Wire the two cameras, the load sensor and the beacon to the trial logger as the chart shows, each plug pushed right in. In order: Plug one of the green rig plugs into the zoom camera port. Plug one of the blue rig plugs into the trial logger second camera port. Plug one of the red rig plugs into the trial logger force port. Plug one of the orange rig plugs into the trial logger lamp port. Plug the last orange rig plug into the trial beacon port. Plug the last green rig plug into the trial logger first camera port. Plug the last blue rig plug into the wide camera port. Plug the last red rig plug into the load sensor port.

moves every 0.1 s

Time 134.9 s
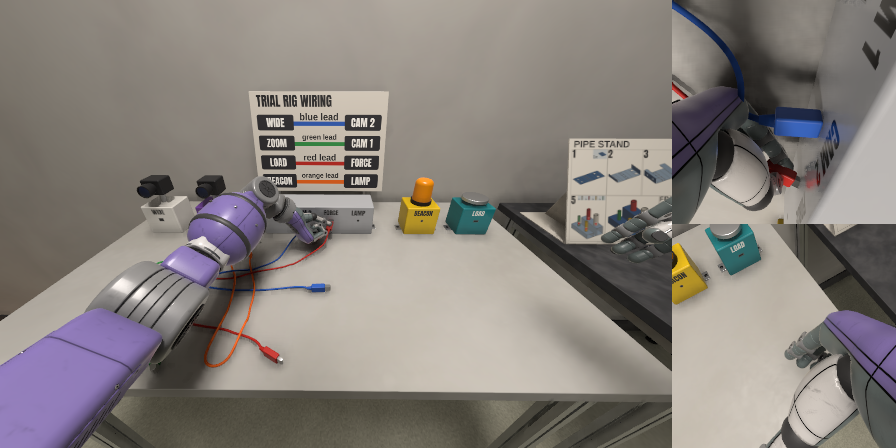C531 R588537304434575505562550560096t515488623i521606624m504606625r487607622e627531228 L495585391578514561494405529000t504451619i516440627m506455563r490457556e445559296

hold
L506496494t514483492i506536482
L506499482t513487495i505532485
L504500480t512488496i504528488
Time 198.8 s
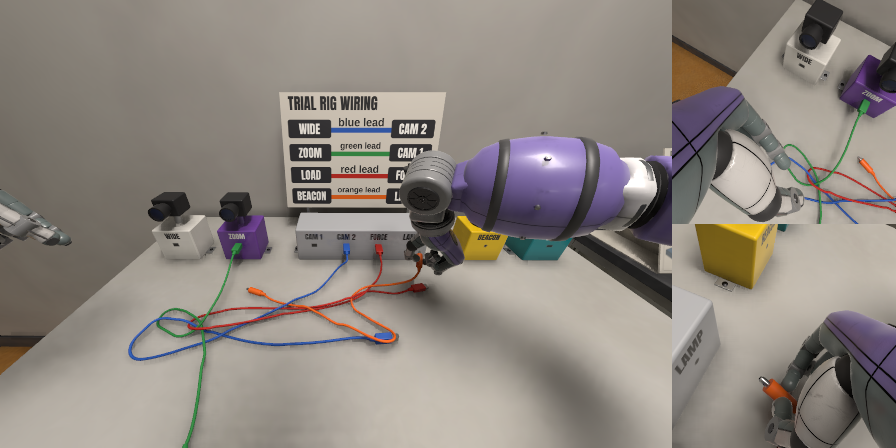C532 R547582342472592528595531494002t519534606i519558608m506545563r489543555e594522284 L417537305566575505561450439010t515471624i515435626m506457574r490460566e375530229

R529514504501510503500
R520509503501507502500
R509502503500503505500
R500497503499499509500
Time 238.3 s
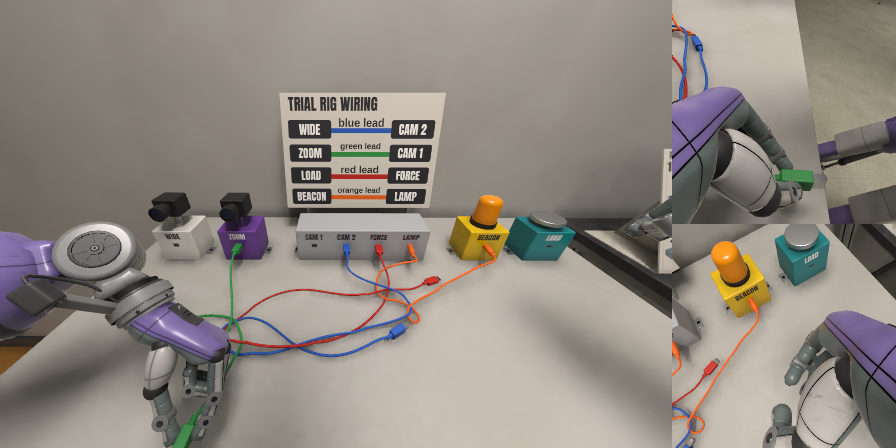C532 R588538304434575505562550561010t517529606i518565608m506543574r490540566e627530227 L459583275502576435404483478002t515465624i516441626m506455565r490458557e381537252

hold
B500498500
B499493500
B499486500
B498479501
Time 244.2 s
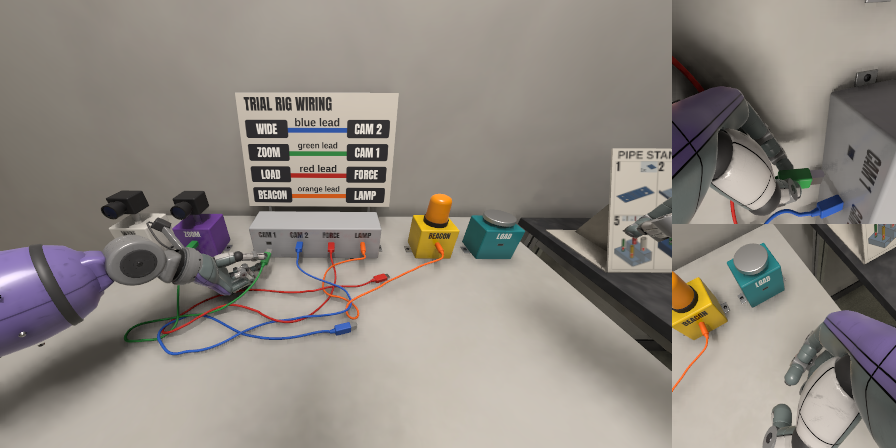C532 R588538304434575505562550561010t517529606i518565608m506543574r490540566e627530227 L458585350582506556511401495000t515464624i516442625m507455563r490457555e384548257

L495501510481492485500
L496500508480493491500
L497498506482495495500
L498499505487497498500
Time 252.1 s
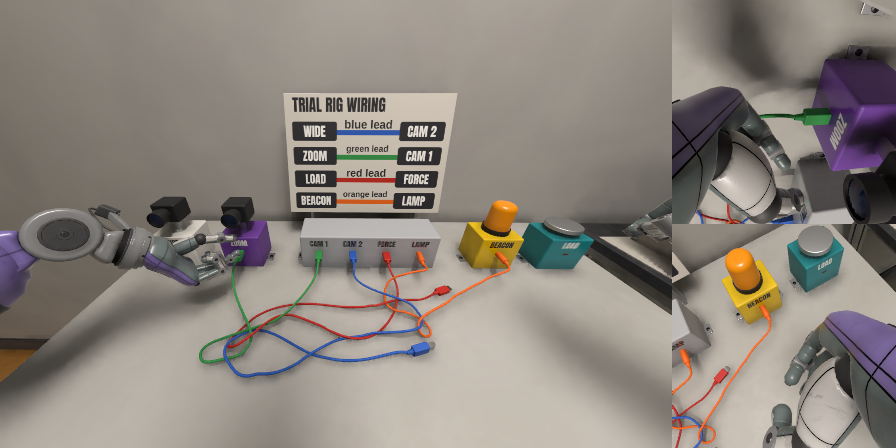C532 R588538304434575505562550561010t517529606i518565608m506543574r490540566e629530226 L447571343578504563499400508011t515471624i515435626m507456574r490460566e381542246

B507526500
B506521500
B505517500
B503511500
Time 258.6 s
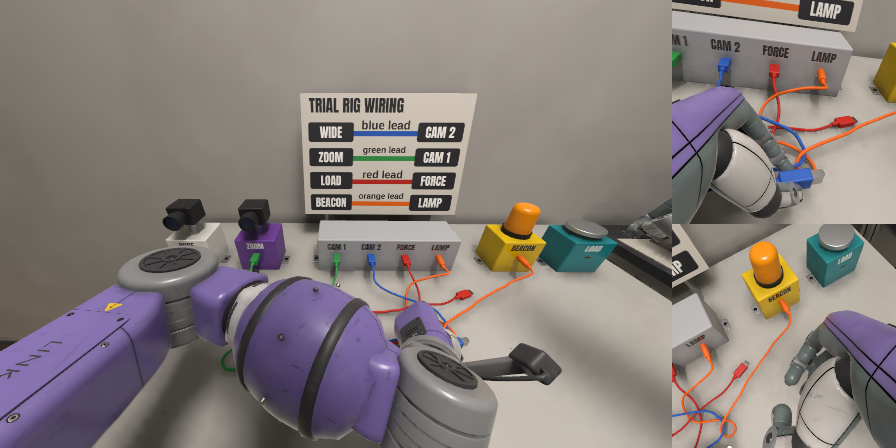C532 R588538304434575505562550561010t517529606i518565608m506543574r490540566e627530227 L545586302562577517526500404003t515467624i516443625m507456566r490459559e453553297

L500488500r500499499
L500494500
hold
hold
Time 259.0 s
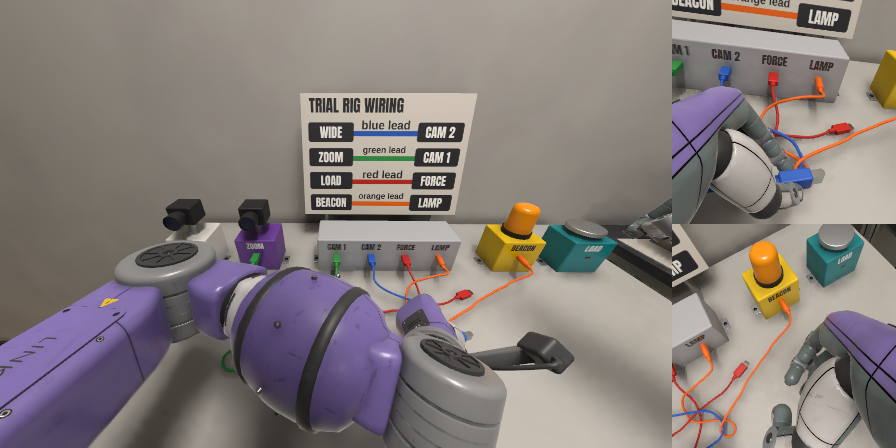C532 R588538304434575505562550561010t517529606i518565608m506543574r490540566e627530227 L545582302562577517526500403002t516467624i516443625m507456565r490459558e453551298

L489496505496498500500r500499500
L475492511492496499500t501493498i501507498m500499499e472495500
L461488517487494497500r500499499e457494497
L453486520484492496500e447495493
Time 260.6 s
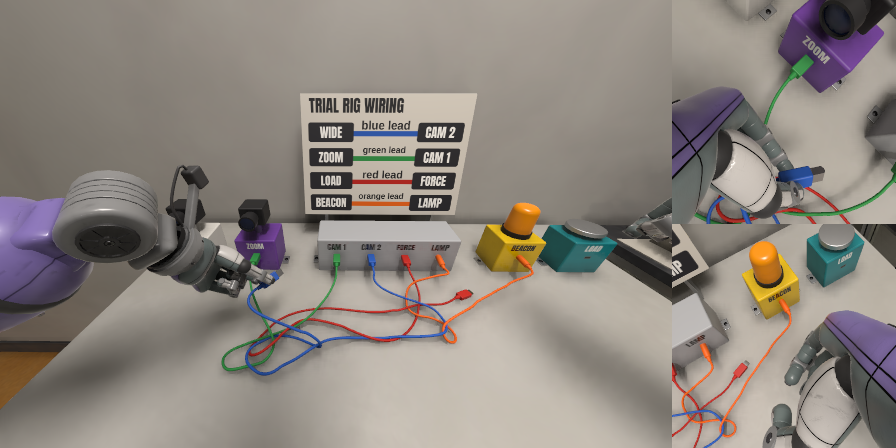C532 R588538304434575505562550561010t517529606i518565608m506543574r490540566e627530227 L466572321577561517561435456003t517466624i516443626m507455564r490457557e385545260

L442505500496477493500
L444505500496477493500i501509497
L445507500497477493500i501508497
L444508501498476492500
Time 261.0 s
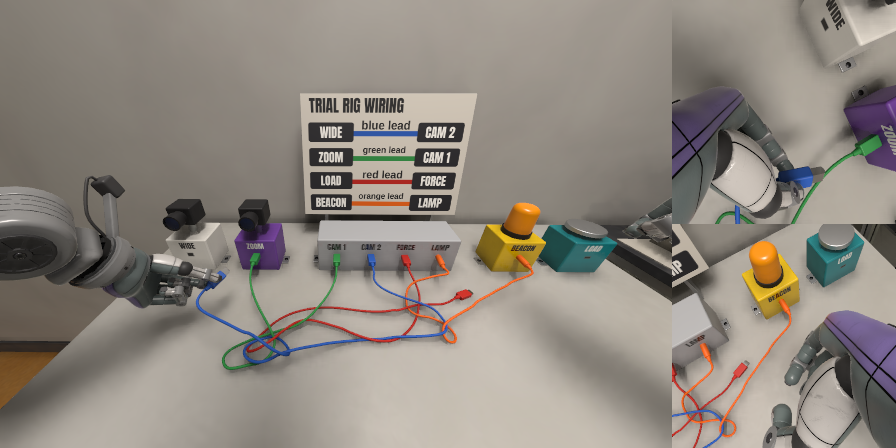C532 R588538304434575505562550561010t517529606i518565608m506543574r490540566e627530227 L442574322574554540565426482003t517467624i516443625m507455564r490457557e377540240

L445509503500476491500
L445510505501475491500
L446511506501475491500t501490498i502510497m500500499r500500499
L447512508501475490500t501489497i502511496
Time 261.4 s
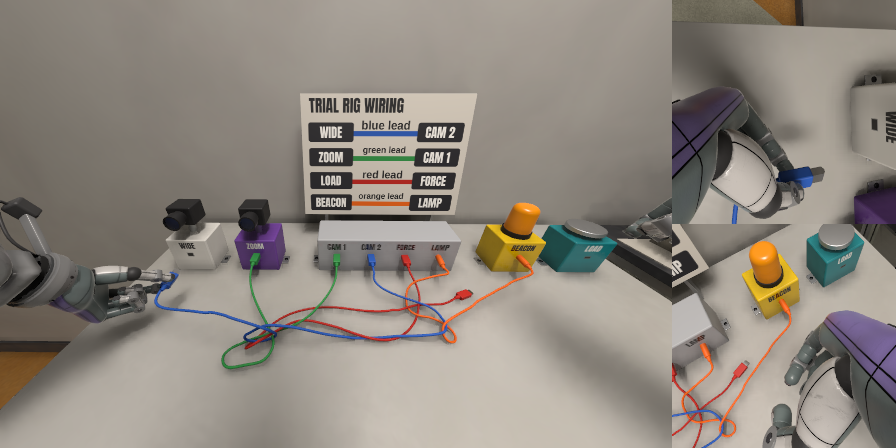C532 R588538304434575505562550561010t517529606i518565608m506543574r490540566e627530227 L418578325561544565556418503003t517467624i516443625m507455564r490457557e375533226

L454514512502480486500t501487496i502513495
L465515516503488483500t501486495i502515494
L485513517502499479500t501484494i503516493
L506510516503509476500t501484495
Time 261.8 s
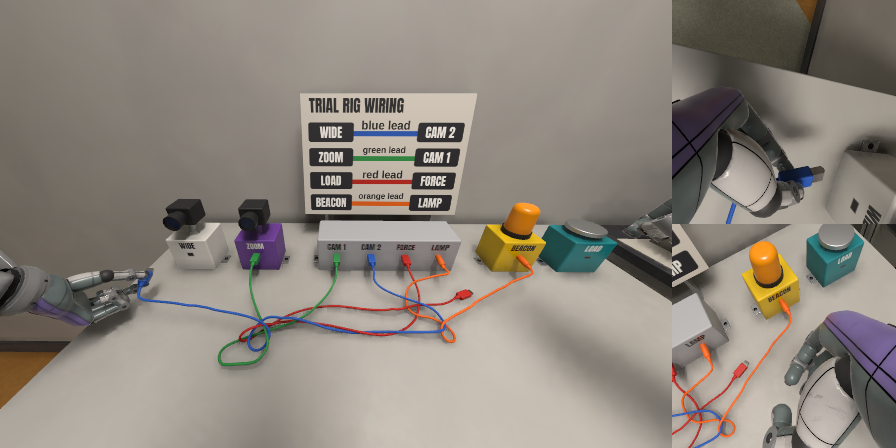C532 R588538304434575505562550561010t517529606i518565608m506543574r490540566e627530227 L404583332558528577533406510002t517466624i516444625m507455563r490457556e375533225

L516507519502513478500
L516506522501512481500
L514505523500511485500
L510504519500509490500
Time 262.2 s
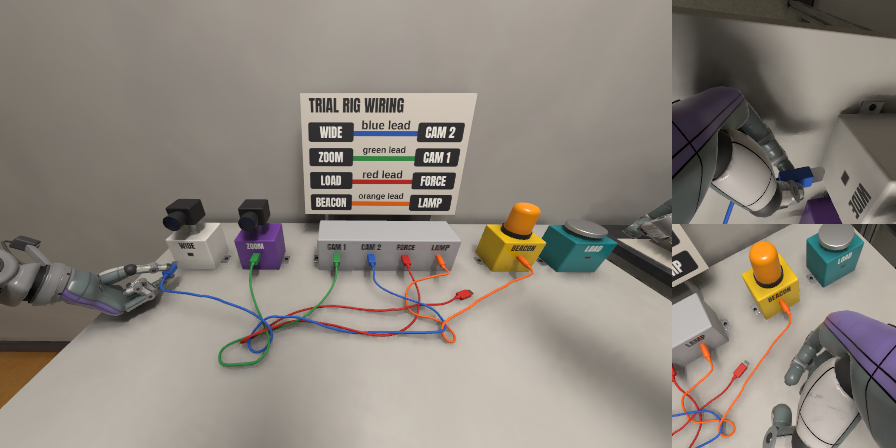C532 R588538304434575505562550561010t517529606i518565608m506543574r490540566e627530227 L410586340575508565507400505002t517466624i516444625m507455563r490457556e376541236

L506501511
L503500503500501498500
Lt501489496i501511496
L500500500t501493498i501506498
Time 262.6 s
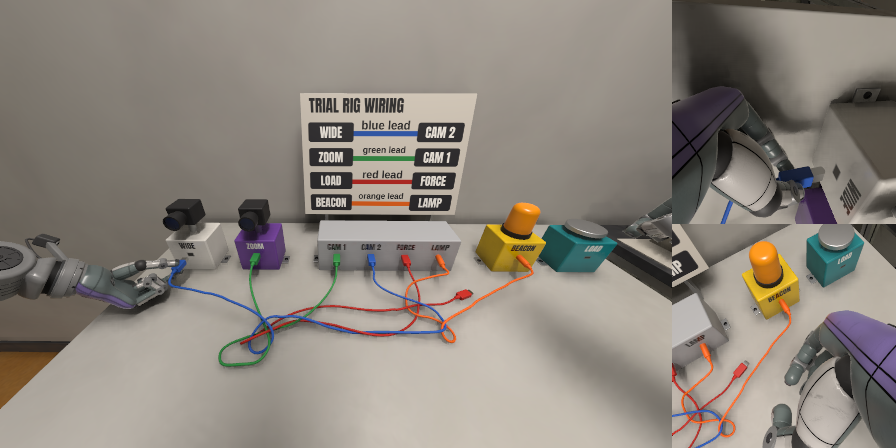C531 R588538304434575505562550561010t517529606i518565608m506543574r490540566e627530227 L412586343578504562502400505002t517466624i516444625m507455563r490457556e377544240

hold
L500500501501500500500i501507498
L501501504503500501500e500497503
L501502507505500502500e501500504
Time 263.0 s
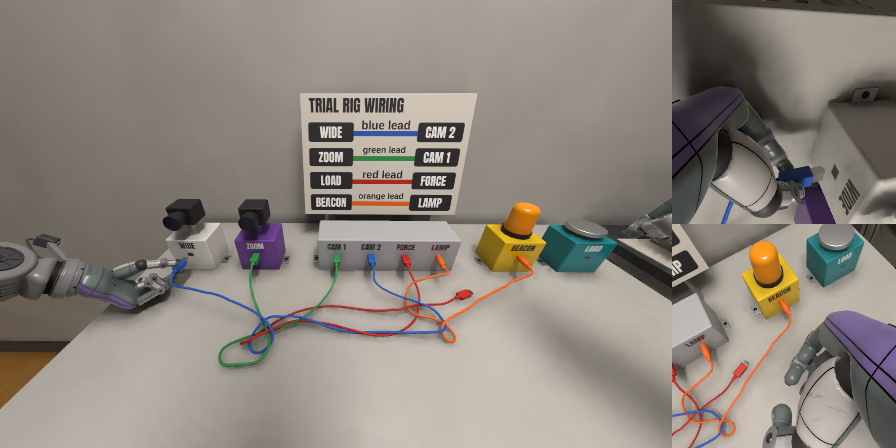C531 R588538304434575505562550561010t517529606i518565608m506543574r490540566e627530227 L412586343578503562502400503003t517466624i516443625m507455563r490457556e377544240

L501501508e501501503
L501502505e501501505
L500500505e502503504
L500499504e502504504
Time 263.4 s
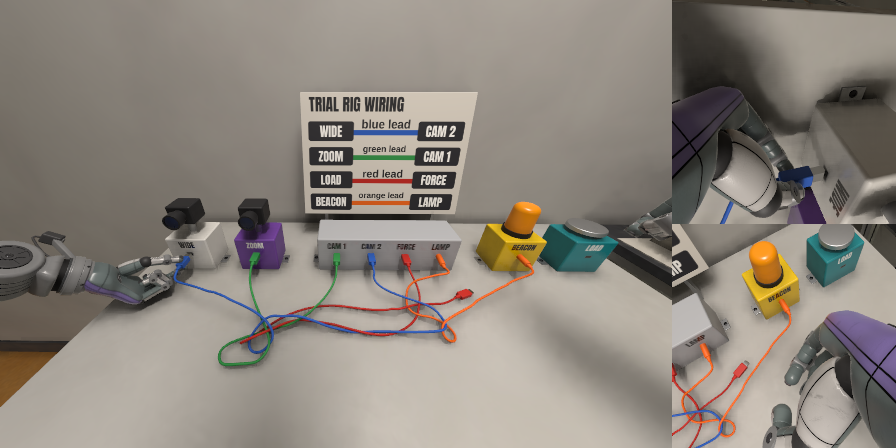C532 R588538304434575505562550561010t517529606i518565608m506543574r490540566e627530227 L413586346578502562503400500003t517466624i516443625m507455563r490457556e378545242

L499501504500502500500e502503506
L499500505500503500500
L499499503500503500500
Li501509497m500500501
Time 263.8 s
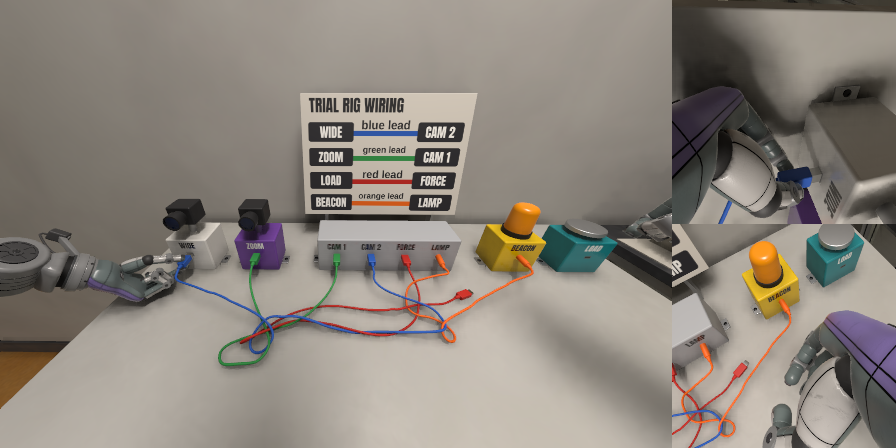C532 R588538304434575505562550561010t517529606i518565608m506543574r490540566e627530227 L412586347580503559503400500003t516466624i516443625m507455563r490457556e379546244

L500500501t502491497i502510496
Lt501489497i502512496m499500500
Lt502484495i503516494
L500499503t503475490i505525488r500500501
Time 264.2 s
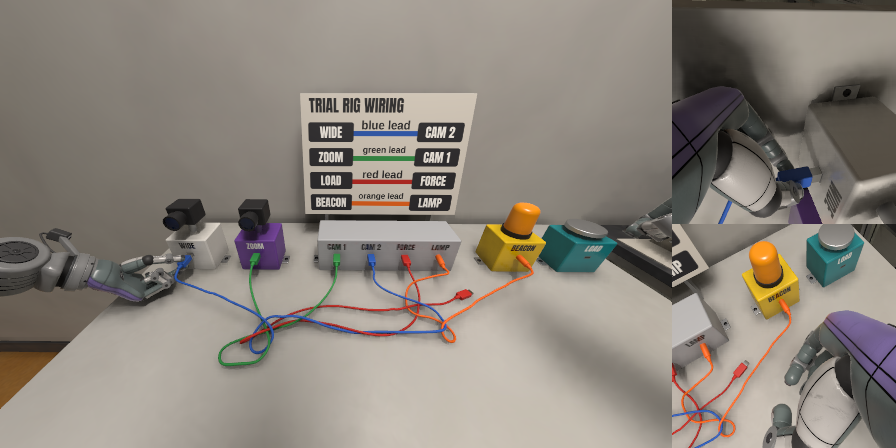C531 R588538304434575505562550561010t517529606i518565608m506543574r490540566e627530227 L412586347581503559503400500002t516466624i516443625m506455563r490457556e379546244

L500498505t504469486i506531483
L500497506
L500496506i507531483m501500500r500500499
L501496506
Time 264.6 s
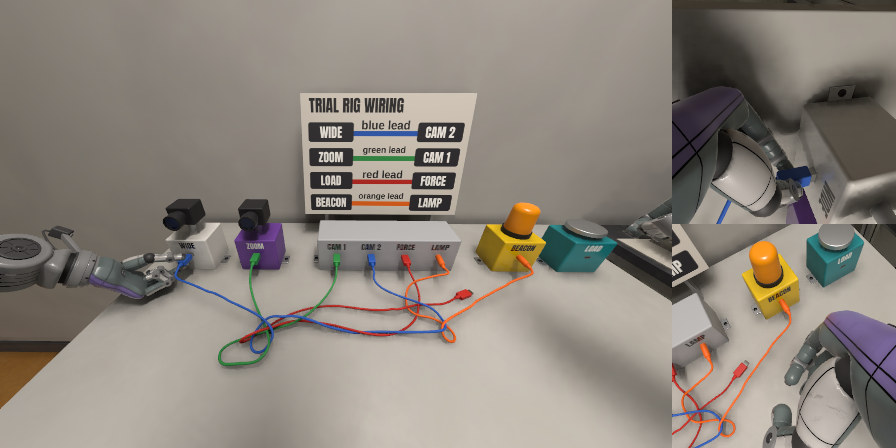C531 R588538304434575505562550561010t517529606i518565608m506543574r490540566e627530227 L412586349581503559504400500000t516465624i516443625m506455563r490457556e379546246

L501496507i507532483
L501496508
L501495509
L501495510
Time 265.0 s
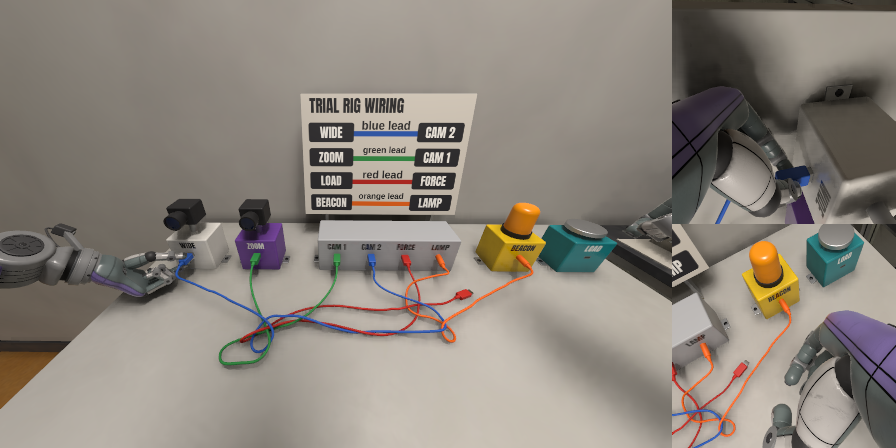C531 R588538304434575505562550561010t517529606i518565608m506543574r490540566e627530227 L412585350581504559504400501000t515464623i516443625m507455563r490457556e380546247

L501495511t504470486
L501495512
L501495510
L501495509
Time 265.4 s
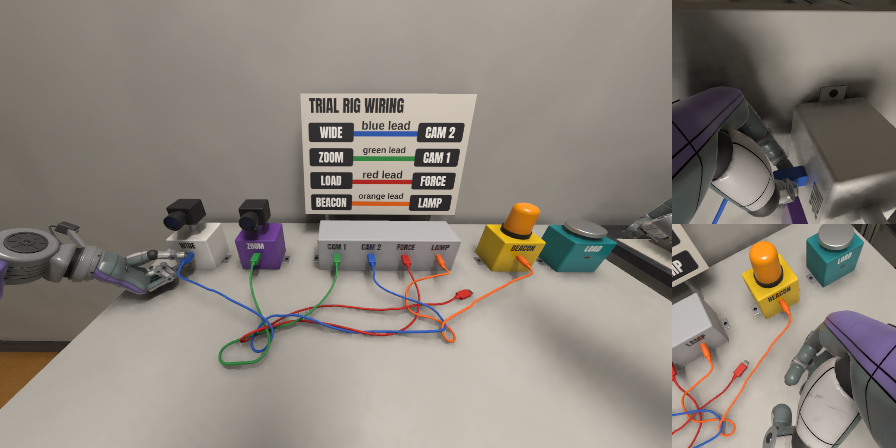C531 R588538304434575505562550561010t517529606i518565608m506543574r490540566e627530227 L412585351581504559504400501000t513463623i516442626m507455563r490457556e380547249

hold
hold
R498504503500505499500 L501497502
R496508504501511497500 L500499497t505478491i505526488
R494511505501516496500 L500500497t501492497i502509497
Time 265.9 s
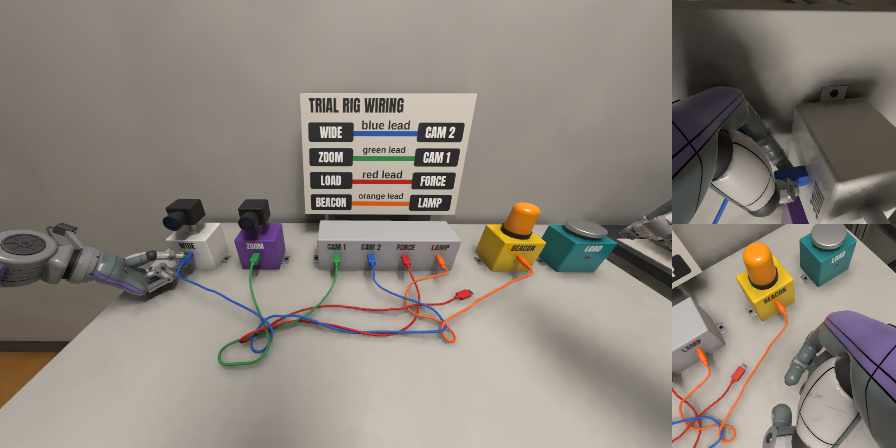C532 R587539305436576511567549556010t517529606i518565608m506543574r490540566e627530227 L412585350581503559504400500000t514463623i516442626m507455563r490457556e380547247

R492513505500519495500 L500500499t499500500i500499500
R490516506500523494500 Lt498501500i499499500
R489518507500526493500 L499500500t498502500i499499500
R488518508499527493500 L498500499t499502499i500499499
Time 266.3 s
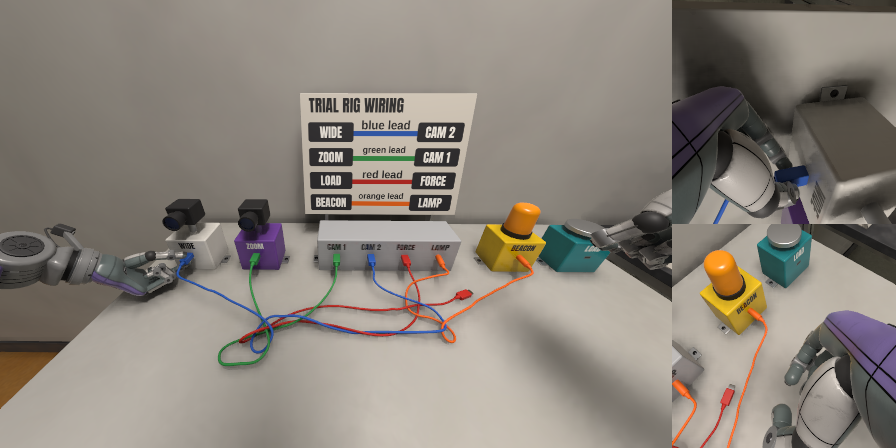C532 R584546308449581530585542531010t517529606i518565608m506543574r490540566e626528231 L412585350580503559503400500003t512465624i515439626m507455563r490457556e380547247

R487518509498528493500 L496499497t500505500i499495499m500500502r500501502
R487518509497529493500 L492499495t502507501i500492499m500501505r500501505
R488518509496528493500 L488498492t502506501i500494500m500501504r500501505
R488519510495528494500 L482497489t502504501i500498500m499502505r500501506
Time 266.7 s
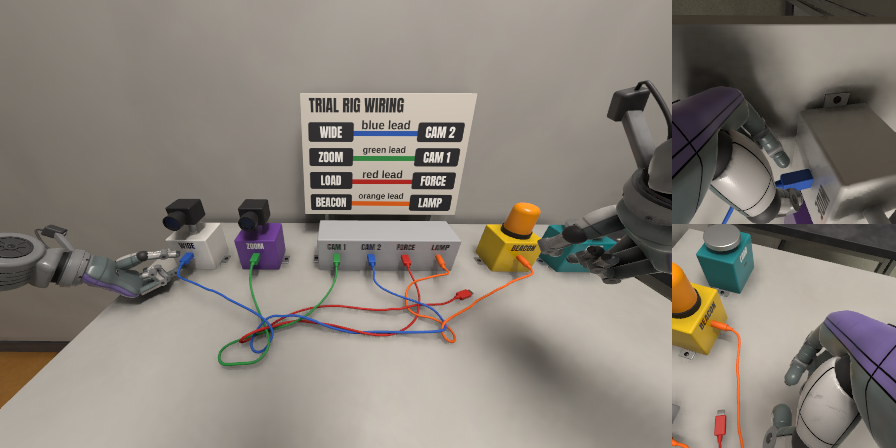C532 R579554313473586542594533492010t517529606i518565608m506543574r490540566e622523247 L409585348580503559503400500013t514472624i515432625m507456567r490459560e379546245

R487519510495528495500e477485543 L481495486t501504500i500499500m499502504r500501505
R487519510494529495500e473480541 L486485478t501509500i500494500m499500505r500501504
R488517510494528495500e472479536 L495475470i500493500
R488518511494528496500e469477533 L499467464r500500501
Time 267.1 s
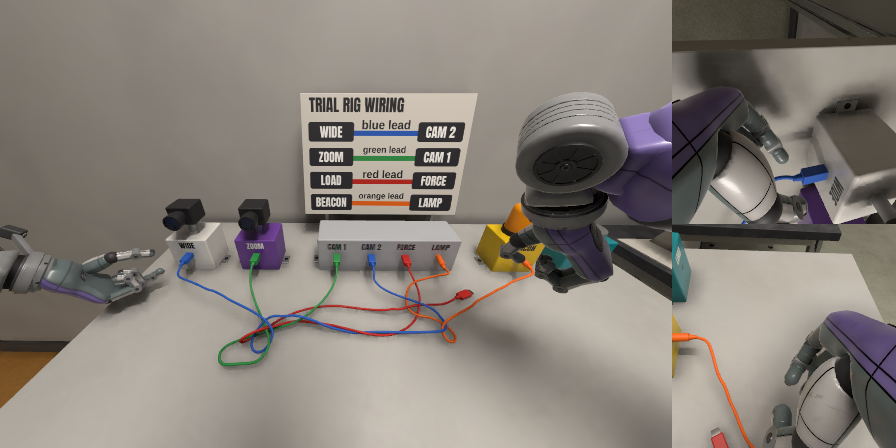C532 R575562317497591541584524452010t517529606i518565608m506543574r490540566e611516265 L403579339580503560504400500023t515480624i515427625m506457573r490460565e376540236

R489518511494528497500e468481530 L500466462m500499502
R489517512493528498500e467485528 L500464462
R489518511493528499500e469495527 L500464462
R489518512493528500500e471504526 L500466465
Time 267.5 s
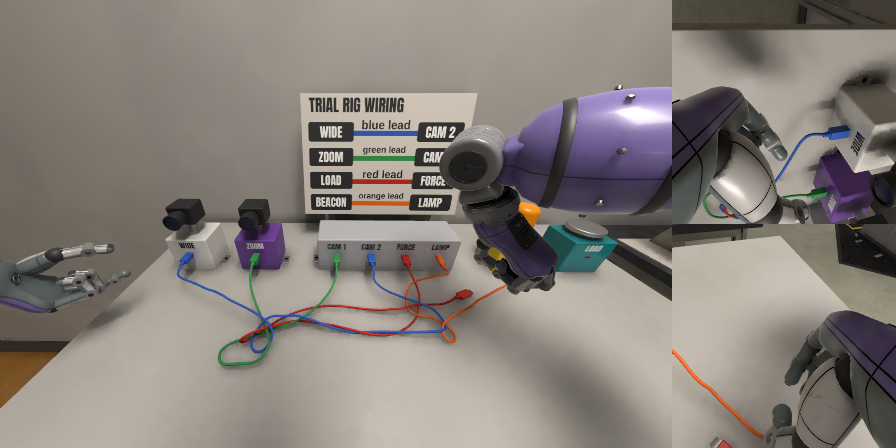C532 R571569321514594531562516423010t517529606i518565608m506543574r490540566e597510277 L403566325580503560504400500026t515481624i515424625m506456574r490460566e375529219

R490518511493527500500e471504523 L500473470
R490518512493527501500e472506521 L500479477
R490517512494527502500 L499484484
R492517510495524502500 L500493492
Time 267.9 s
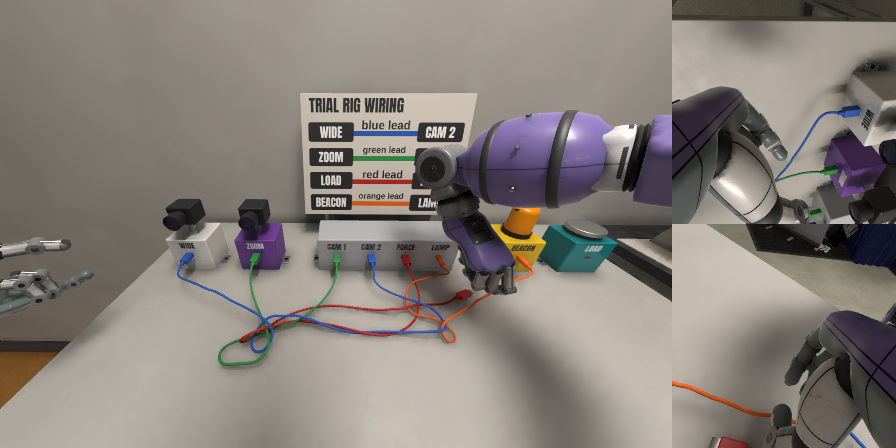C531 R567577326523597511521506402010t517529606i518565608m506543574r490540566e586514286 L403555313580503560504400500026t515481624i515424625m506456574r490460566e376523209

R494515509496521502500
R495512508496517502500 L500500500
R496508506497513502500
R497505503499507502500
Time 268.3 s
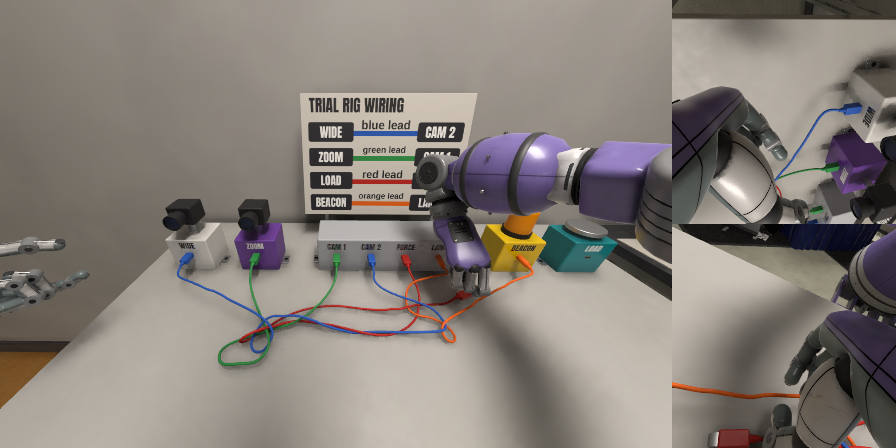C532 R565582328522598499497500400010t517529606i518565608m506543574r490540566e580520291 L403554312580503559504400500026t515481624i515424625m506456574r490460566e376523208

hold
hold
R500500500500500500500
hold
hold
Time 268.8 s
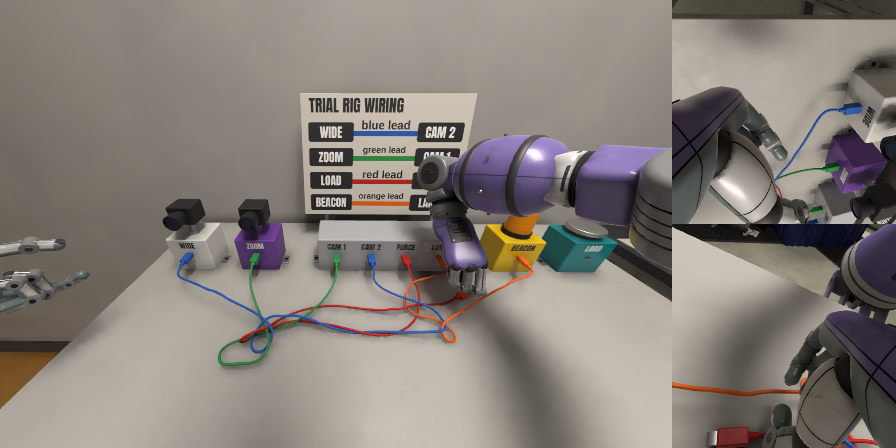C532 R564583329521598498493500400010t517529606i518565608m506543574r490540566e580521291 L403554312581503559503400500026t515481624i515424625m506456574r490460566e376523209

R505501502t500497500i500503500
R509502505
R512506509
R512509512501499499500
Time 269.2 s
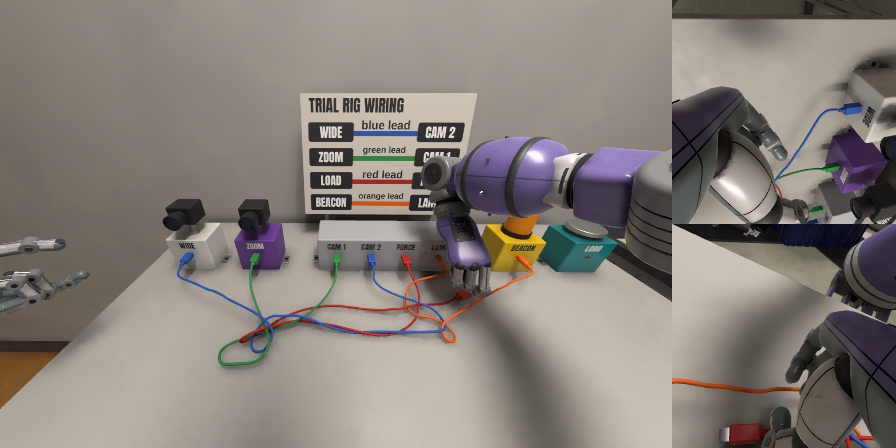C532 R567584331520598498493500400015t517526606i518568608m506543574r490540566e580522291 L403554312581503559503400500026t515481624i515424625m506456574r490460566e376523209

R509513512
R505516511
R503517507500500500500
R501518504
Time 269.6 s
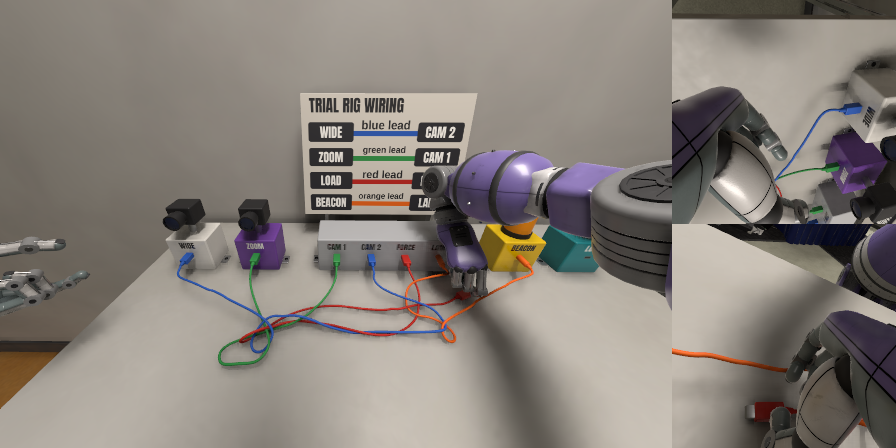C532 R570591335521598499493500400015t517526606i518568608m506543574r490540566e576528294 L403554312581503559504400500026t515481624i515424625m506456574r490460566e376523208

R500517502
R500516500
R500514498r500500501
R500511497
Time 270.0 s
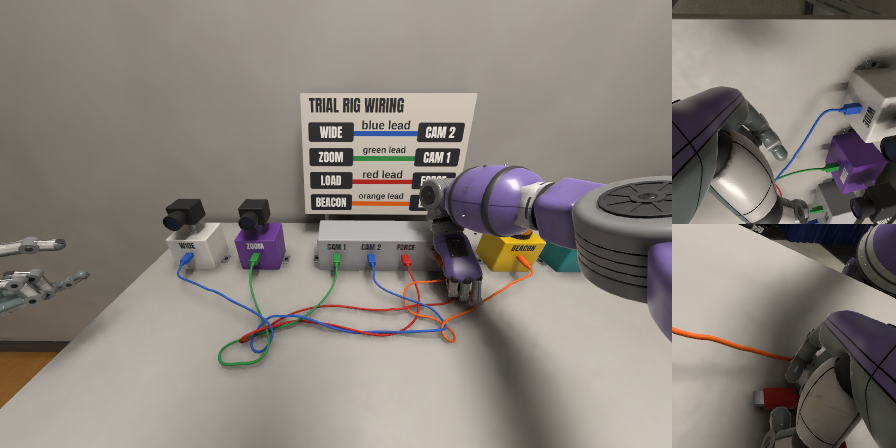C532 R570597335521598499493500400015t517526606i518568608m506543574r490540566e575531294 L403554312581503559503400500026t515481624i515424625m506456574r490460566e376523209

R500508498
R500506498r501500501
R500504499
hold
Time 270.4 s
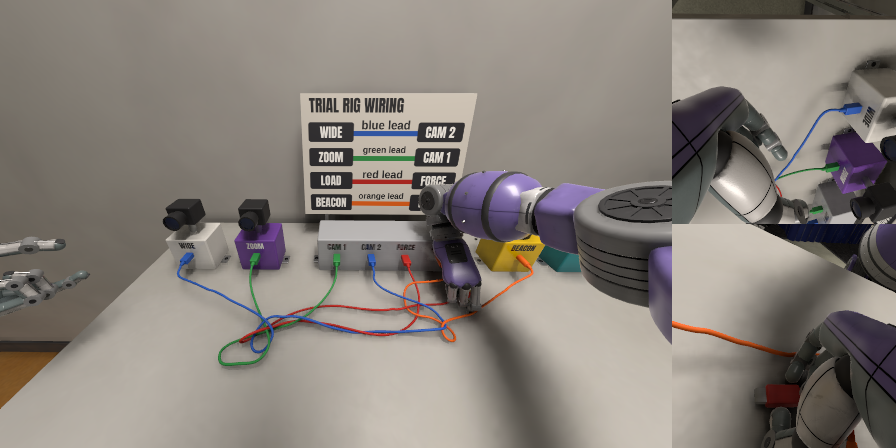C532 R570600334521598499493500400015t517526606i518568608m506543574r490540566e576532294 L403554312581503559503400500026t515481624i515424625m506456574r490460566e376523209

Rt500503500i500497500
Rt500505500i500495500r499500500
Ri500495500
Ri500495500
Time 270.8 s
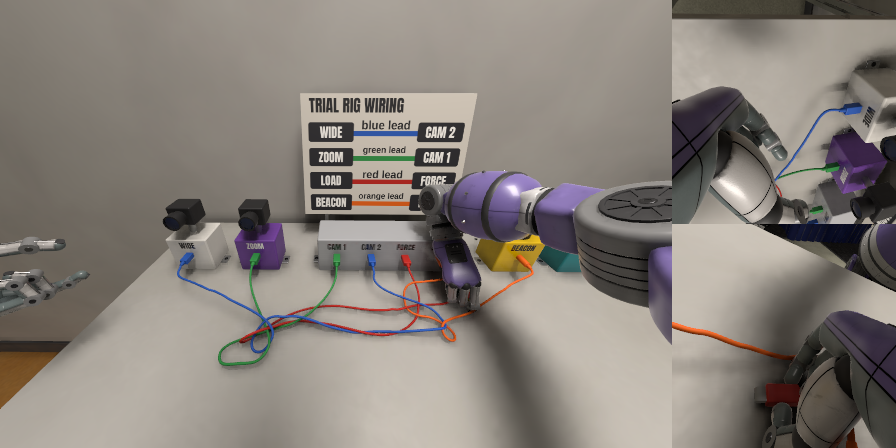C532 R570600334521598499493500400009t517530606i518564608m506543574r490540566e576532294 L403554312581503559503400500026t515481624i515424625m506456574r490460566e376523209

Ri500495500
Rt500498500i500498500
Rt500504498i501495497m500501498r500500498
Rt501509497i502491496m500500497r500500497
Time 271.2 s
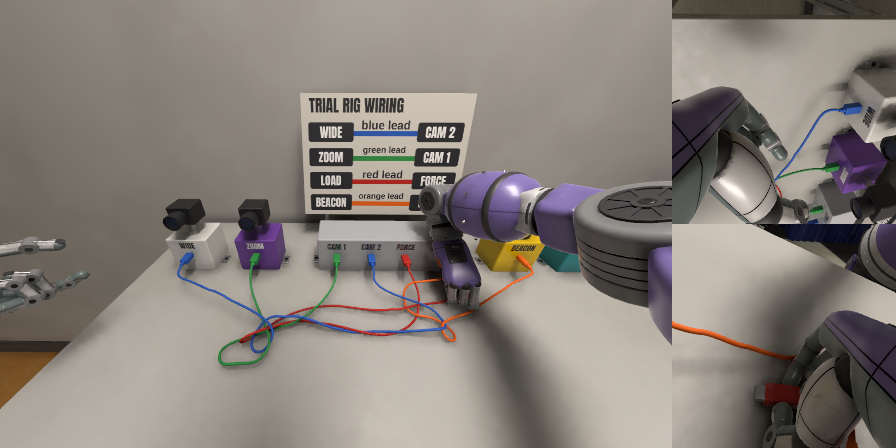C532 R570600334521598499493500400006t517531606i518561607m506543573r490540565e576532294 L403554312581503559503400500026t515481624i515424625m506456574r490460566e376523209

R500500500t501510496i502490495m500500497r500500497
R500497500m500500497r500500497
R500493500t501508497i501492497m500500497r500500497
R501486499t500505499i501495499m500500497r500500497
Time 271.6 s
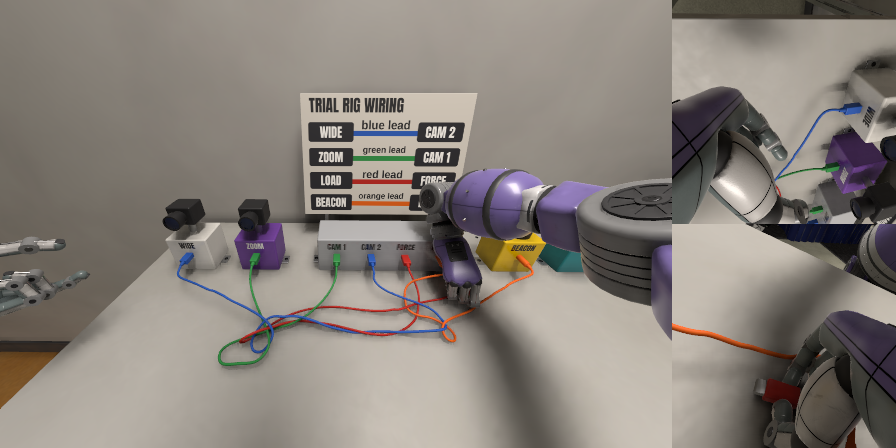C532 R570598334521598499493500400004t518532606i518560607m506543569r490541561e576532294 L403554312581503559503400500026t515481624i515424625m506456574r490460566e376523208

R502480498t500504499m500500497r500501497
R504474498m500500497r500501497
R504474497m500500497r500501497
R505478497r500501498
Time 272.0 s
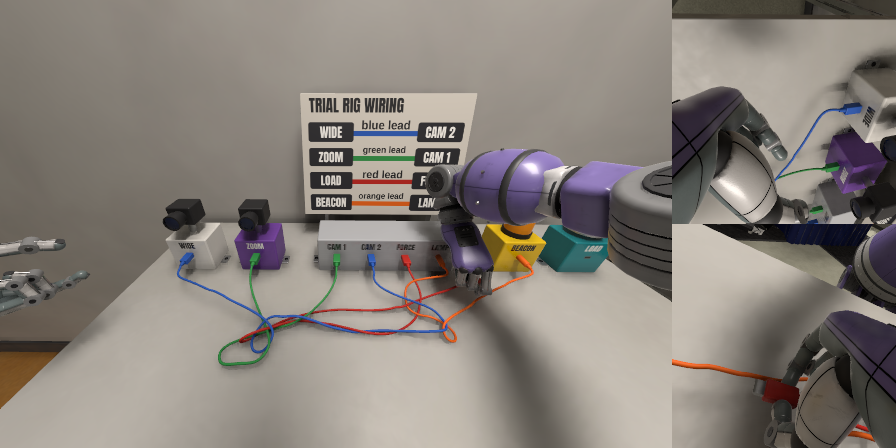C532 R571589333521598499493500400005t518532607i519560608m506543565r490542558e579526292 L403554312581503559503400500026t515481624i515424625m506456574r490460566e376523209

R504484497m500501498
R503491498
R501497499
hold
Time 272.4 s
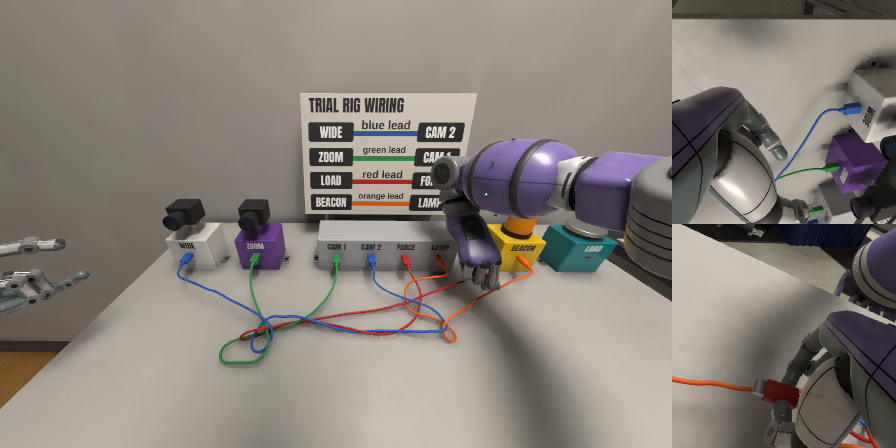C532 R572584332521598499493500400005t518532607i519560608m506544564r490542557e581523291 L403554312581503559503400500026t515481624i515424625m506456574r490460566e376523209

hold
R510499495499498497500t500505497i501494497m500501499r500501499e504494496
R520498490499496494500t500506497i501493497
R527497488500495493500
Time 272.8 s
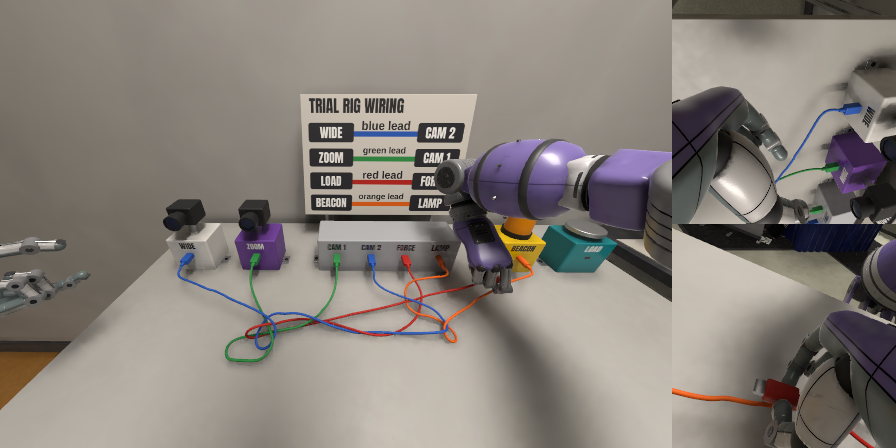C532 R578584330526596499497500400005t518532606i519560608m506545563r490543556e583522290 L403554312581503559503400500026t515481624i515424625m506456574r490460566e376523209

R529498487500494492500
R531498488500494492500
R532499490500494492500
R533500492500494494500
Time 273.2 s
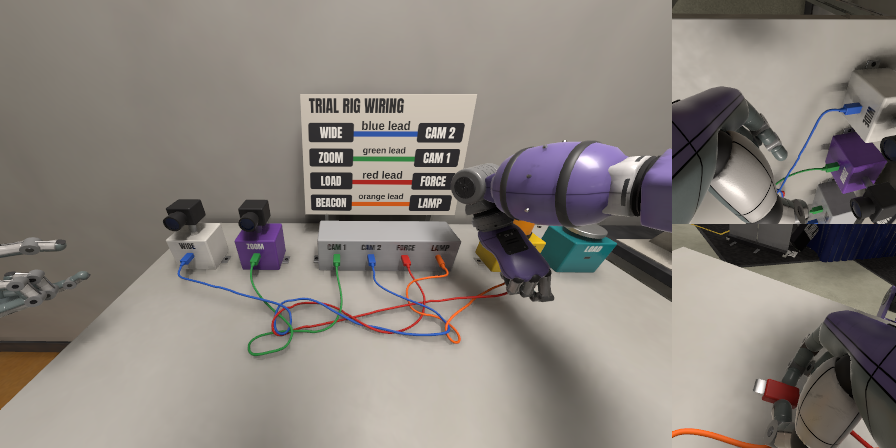C532 R592583325537593502506500400005t518532606i519560608m506545563r490543556e591519285 L403554312581503559503400500026t515481624i515424625m506456574r490460566e376523209

R533500494500494497500
R534501495500494498500
R535501496500494498500
R534502497500494498500e511497490
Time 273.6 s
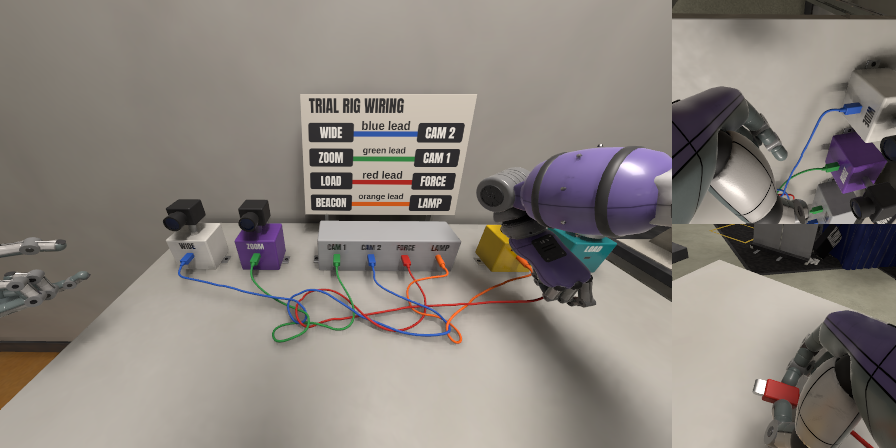C532 R606584323539592506515500401005t518532606i519560608m506545563r490543556e597519280 L403554312581503559503400500026t515481624i515424625m506456574r490460566e376523209

R534502497500494498500
R534501497500494498500
R535501498501494498500
R535502498501494498500
